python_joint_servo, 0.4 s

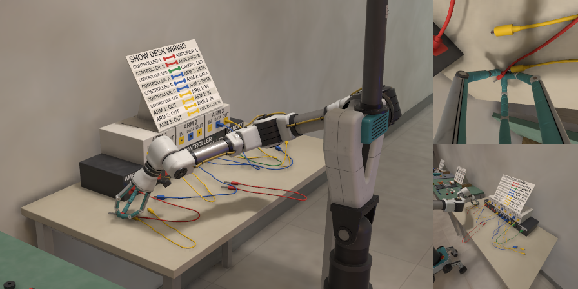R joints 70 1 -89 71 42 -65 -43, 734 184 8, 50 18 -85, -49 87 -10, 6, tips 0 -19 197, -2 0 197, -8 0 200. Torso joints 352. Base. Camera -568 1484 940, 54 -76 -35, -81 -58 1
arm.servo_j([1.225, 0.010, -1.552, 1.235, 0.729, -1.138, -0.742])
arm.gripper.move(0.006)
arm.move_thumb(0.000, -0.019, 0.197)
arm.move_index(-0.002, 0.000, 0.197)
arm.move_middle(-0.008, 0.000, 0.200)
torso.move(0.352)
base.move(0.000, 0.000, 0.000)

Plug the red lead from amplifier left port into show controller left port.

arm.servo_j([1.248, 0.019, -1.561, 1.257, 0.755, -1.148, -0.734])
arm.gripper.move(0.043)
arm.move_thumb(0.000, 0.008, 0.187)
arm.move_index(-0.033, -0.019, 0.177)
arm.move_middle(0.033, -0.020, 0.176)
